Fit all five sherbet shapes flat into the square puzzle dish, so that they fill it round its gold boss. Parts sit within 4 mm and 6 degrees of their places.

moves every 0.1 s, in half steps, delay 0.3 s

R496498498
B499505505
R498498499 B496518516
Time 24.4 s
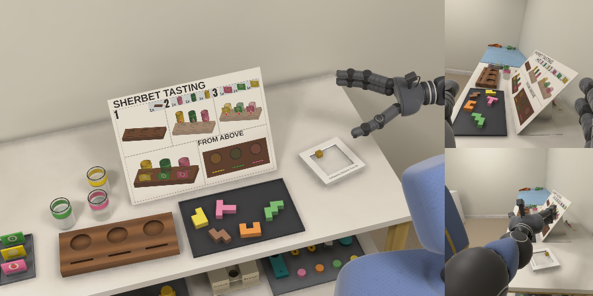C545 R569779562401507492492487599152t500408677i515590678m485590678e704852514

B493533530
B490544541
B488549546
B489546543
B492536533
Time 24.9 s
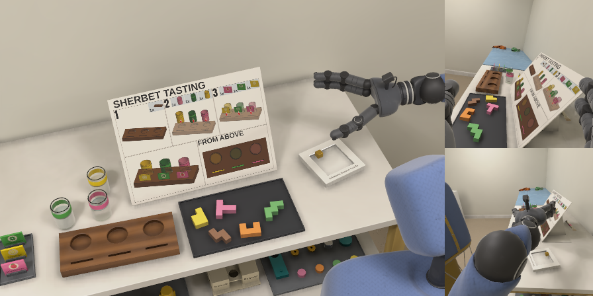C545 R544779560401507485484487598152t500408677i515590678m485590678e682851522

B496520518
hold
hold
hold
hold
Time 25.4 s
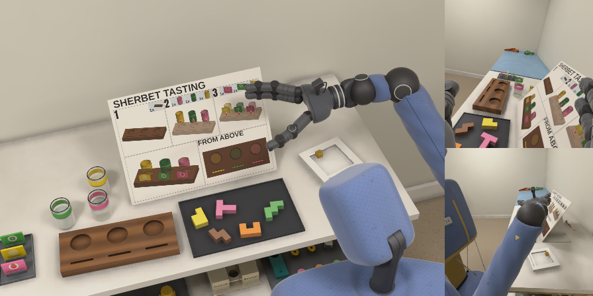C545 R513779554403507475475487596152t500408677i515590678m485590678e655852529

R493506490504498483500t500501500i500499500m500499500
R497516483512496467500t500510500i500490500m500490500e515418540
R498528472519494452500t500512500i500488500m500488500e505388555
R496544460524492443500t500510499i500489499m500489499e494368560
R497554453529488442500t500508499i500490499m500490499e512352553
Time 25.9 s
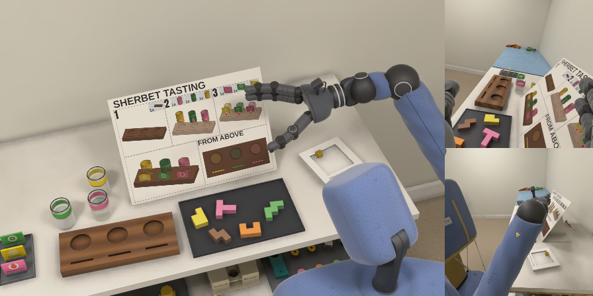C545 R514780553404514475473487595152t500409677i515589678m485589678e655849531

R499564450530484451500t500507500i500489500m500489500e532348538
R504570449535476458500t500506500i500488500m500488500e530362527
R507570453540466467500t500506500i500488500m500488500e520372520
R505564459544456473500t500507500i500488500m500488500e496390519
R504548471547446475500t500508500i500488500m500488500e476388520
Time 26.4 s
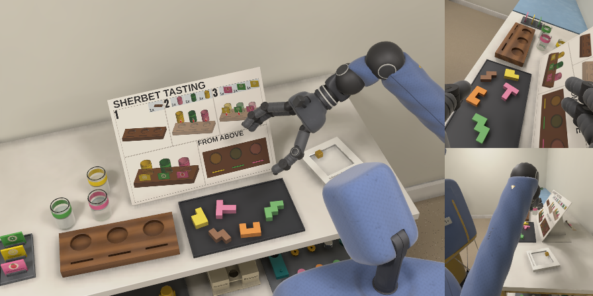C545 R515797541426562475453479586118t500427677i515567678m485567678e660810545

R501538478551440477500t500509500i500488500m500488500
R500528486549444476500t500509500i500488500m500488500e467352511
R499530484547450472500t500509500i500488500m500488500e462340505
R500528483545456471500t500510500i500488500m500488500e448342497
R496542478543460467500t500510500i500489500m500489500e426360494
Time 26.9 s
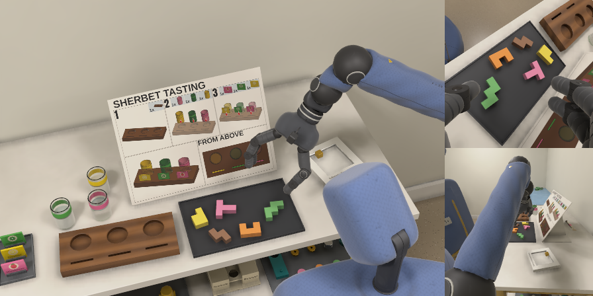C545 R517811534453586479416465542087t500439677i515549678m485549678e655779549

R496548478542464461500t500511500i500495500m500495500e402356489
R495560477532468462500t500512500i500496500m500496500e394370483
R496558482516476464500t500512500e403388477
R497546490503484472500t500502500i500497500m500497500e425418478
R498528496494492484500t500507499i500492499m500492499e454452485
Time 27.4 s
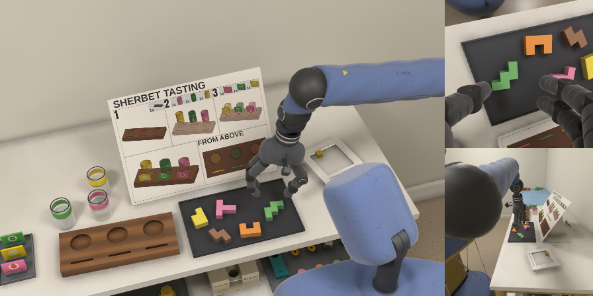C545 R517824530486599502401486498058t500455677i515536678m485536678e634740547

R498512499495496494500t500502500i500499500m500499500e481478492
Rt500509498i500496499m500496499
R498498496500500500500t500502500i500503500m500503500
hold
R497498498
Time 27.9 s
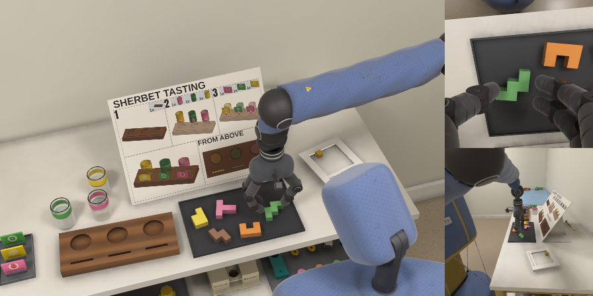C545 R517831529500600500401500490044t500465676i515531678m485531678e623727543

hold
hold
R497496498
R495496497
hold
hold
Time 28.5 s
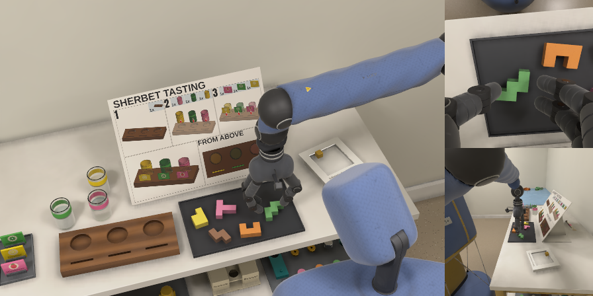C545 R517831529499600500401499490045t500465676i515533678m485533678e622727543

hold
R501516498e501492496
R505534496500502500500e499482492
R503534495t500503500i500498500m500498500e499482492
R500524497e495486494
R498514499t500502500i500499500m500499500e497484493
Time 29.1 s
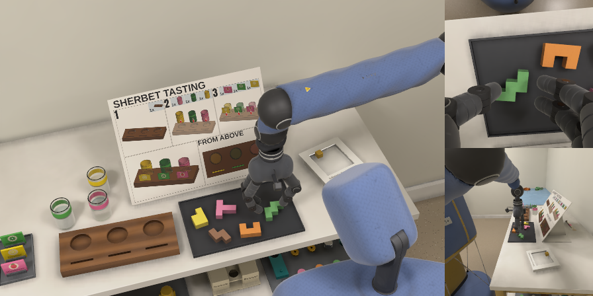C545 R517833529500600500401500490045t500465676i515533678m485533678e622725542

R500506500t500504499i500496500m500496500e499482492
R500502497t500501500i500500501m500500501
Rt500504500i500498500m500498500
R498498499t500499501i500500501m500500501
Rt500502501i500496500m500496500
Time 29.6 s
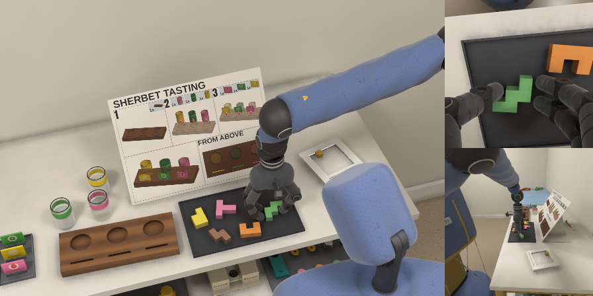C545 R517838529500600500400500491038t500470676i515530678m485530678e620720540

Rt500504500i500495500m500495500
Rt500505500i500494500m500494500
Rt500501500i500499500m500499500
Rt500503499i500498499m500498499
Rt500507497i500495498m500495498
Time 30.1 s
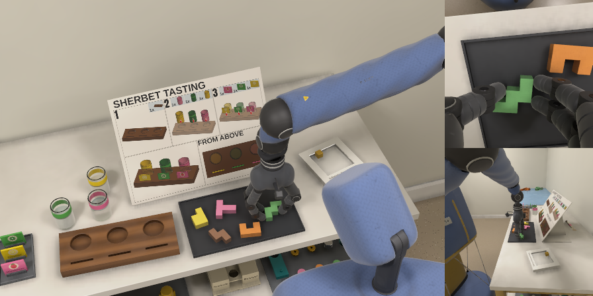C545 R517839529499600500400499491032t500472677i515527679m485527679e621721540

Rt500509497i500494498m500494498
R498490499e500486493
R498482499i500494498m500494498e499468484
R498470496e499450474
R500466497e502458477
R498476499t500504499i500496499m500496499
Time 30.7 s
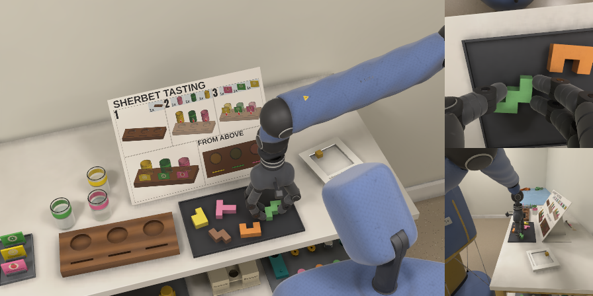C545 R518837529499600500400499491031t500473676i515526678m485527678e621719540

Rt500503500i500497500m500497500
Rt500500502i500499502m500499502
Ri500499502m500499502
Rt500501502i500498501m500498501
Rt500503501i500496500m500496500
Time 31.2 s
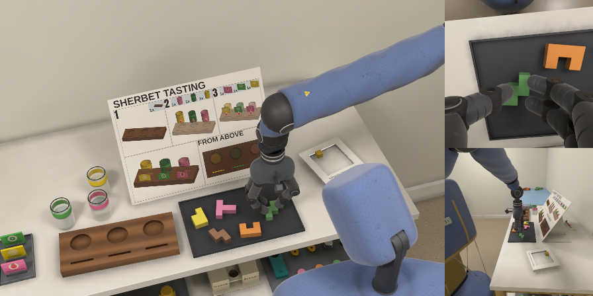C545 R518833529499600500400499491015t500482675i515519677m485520677e621711535

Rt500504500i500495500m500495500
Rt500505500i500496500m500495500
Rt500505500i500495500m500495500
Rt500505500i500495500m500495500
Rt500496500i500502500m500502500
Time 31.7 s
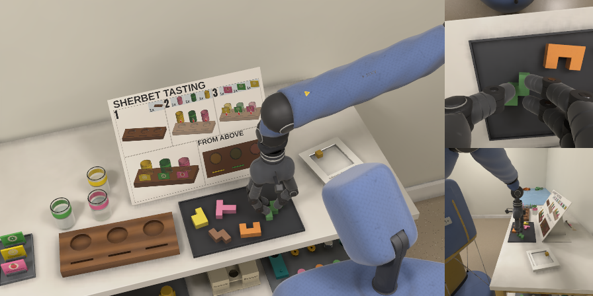C545 R517833529499600500400499491007t500485676i515515678m485515678e621711535

R498496499t500486500i500512500m500512500
R498494499t500479500i500520500m500520500
Rt500482500i500518500m500518500
R498496496
hold
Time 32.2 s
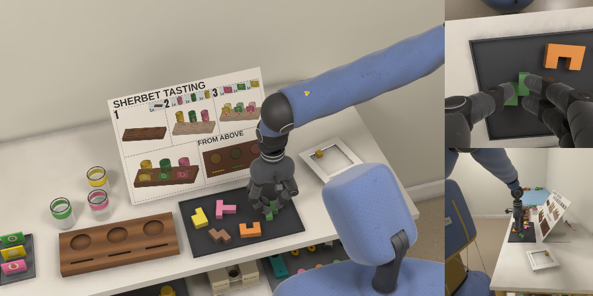C545 R517832529499600500400499491024t500476677i515522678m485522678e621711535

hold
hold
R499514502500496500500
R499528504500494500500
R499530504t500504499i500498499m500498499
R497520500501498498500t500504500i500497500m500497500
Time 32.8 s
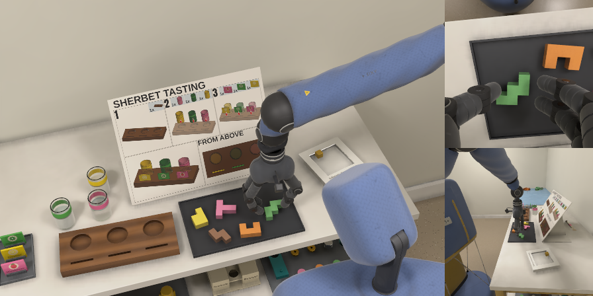C545 R517832529499600500400499490046t500465677i515534678m485533678e621712536

R500512497t500502500i500499500m500499500
R500508497t500504499i500496500m500496500
Rt500501500i500500501m500499500
R498500499t500504500i500498500m500498500
Ri500497500m500497500
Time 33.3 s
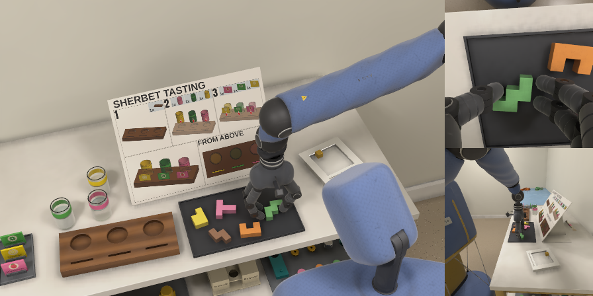C545 R518838529500600500401500487041t500468676i515532678m485531678e619715537

Rt500504501i500495500m500496501
Rt500504500i500495500m500496500
Rt500501500i500499500m500499500
Rt500503499i500498499m500498499
Rt500506498i500496499m500496499
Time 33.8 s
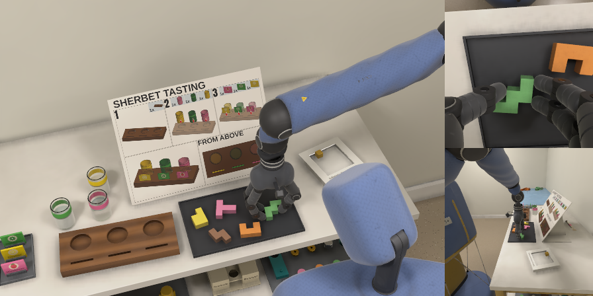C545 R518839529500600500401500488033t500472677i515528678m485528678e619715538

Rt500508497i500494498m500494498
R498490499
R498482499t500508498i500493498m500493498
R497472498
R498466496e508480489
R498474499e506484492
R498488499e504494498
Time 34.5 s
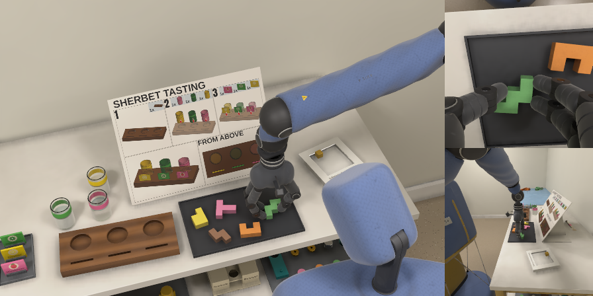C545 R518837530500600500401500488031t500474676i515527678m485527678e620714537

hold
hold
R500486500500498500500
R505474503502496501500
R528458523507492505500
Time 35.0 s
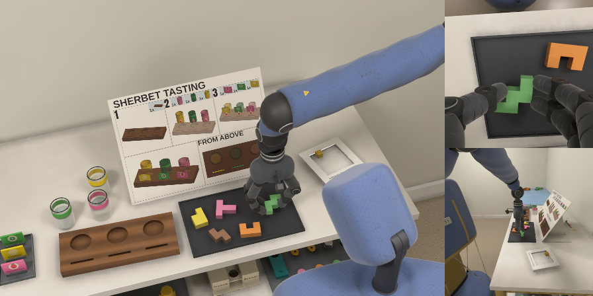C545 R518833530500600500401500488031t500474676i515527678m485527678e620711535

R553452546511486505500
R580458567517480507500e609476472
R591474580519476508500e619486472
R596484586510474500500
R595490587499474492500
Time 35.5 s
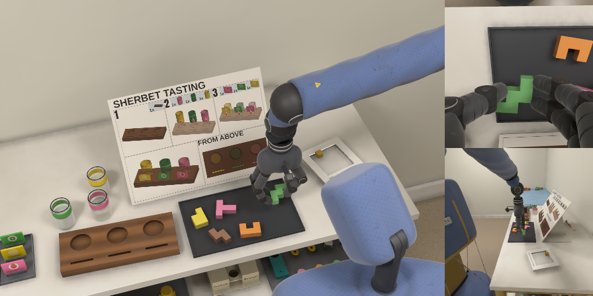C545 R526824536496600505402497480031t500474676i515527678m485527678e636706531

R589502586488476489500
R583510579485478490500e534514497
R563524560487484491500e515514503
R540532536495490494500
R518532516498494496500
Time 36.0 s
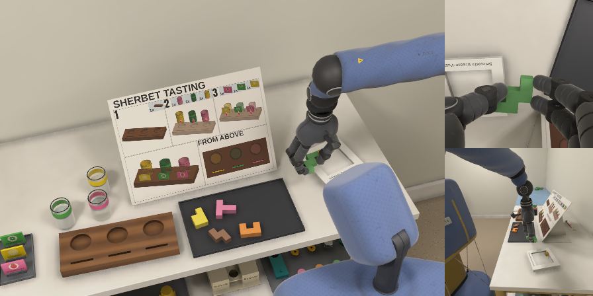C545 R551823559496600505409498458031t500474676i515527678m485527678e655707527

R505520506
R497508500
hold
hold
hold
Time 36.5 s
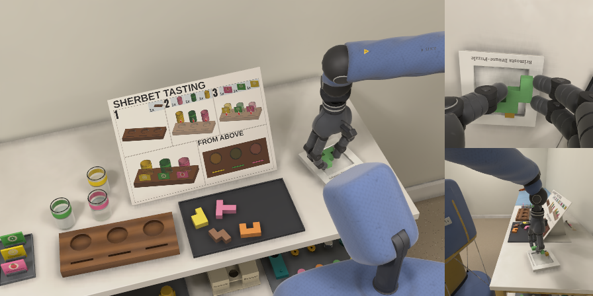C545 R559830566499600499413499451031t500474676i515527678m485527678e656711529

R502508497
R505518496
R505524496
R501520498
R498512499
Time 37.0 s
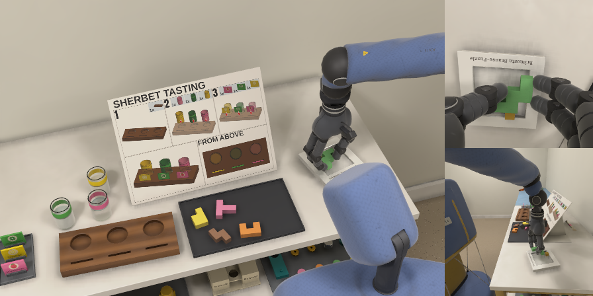C545 R560832566500600500413499451031t500474676i515527678m485527678e657712529

hold
hold
hold
hold
hold
R498498499501502498500
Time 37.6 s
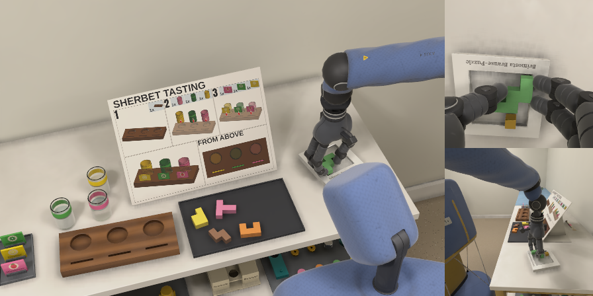C545 R560835566500600500413499451031t500474676i515527678m485527678e657714531

R498500499
hold
R498500499
R500500497
R498500496
hold
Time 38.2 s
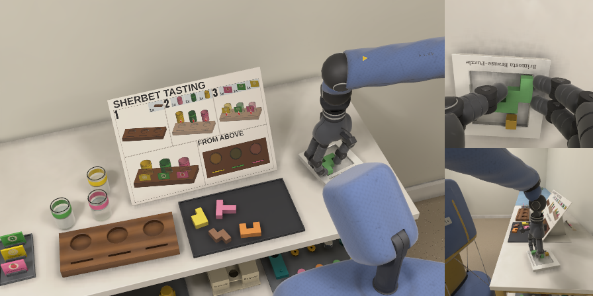C545 R560836566500600500412500452031t500474676i515527678m485527678e656714531

hold
R498498499
Rt500506498i500496499m500495499
Rt500502500i500498500m500498500
Rt500499500i500501500m500501500
Rt500498500i500502500m500502500
Rt500497500i500503500m500503500
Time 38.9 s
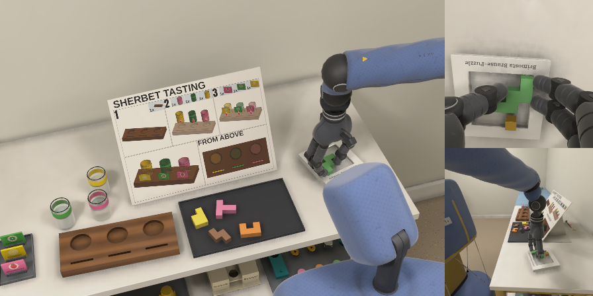C545 R560836566500600500412500452032t500473677i515527678m485527678e656714531

Ri500503500
Rt500497500i500501500m500501500
hold
hold
hold
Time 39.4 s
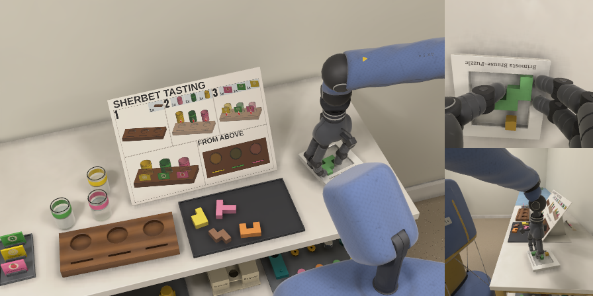C545 R560836566500600500412500452039t500469677i515531678m485530678e656714531

R498490499
R497480498500498500500
R493464493502488501500e500476486
R486452485504476501500t500496500i500503500m500504500
R468452470510460503500t500488500i500512500m500512500
R451462455517446504500
R442476446522434503500e490468483
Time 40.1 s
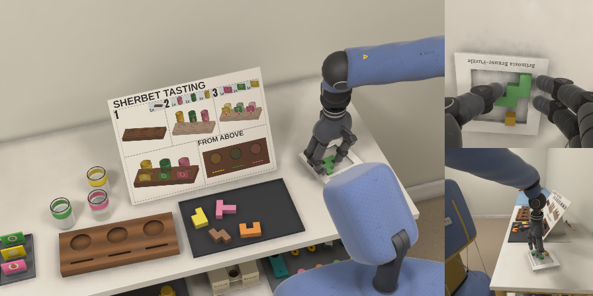C545 R559831565500600501415500447040t500468677i515531678m485530678e656709528

R442484444527430504500e488470482
R440490443528424503500e488474486
R442492444526422499500e483480490
R442494444522418494500e472480495
R439496444517416490500e465482497
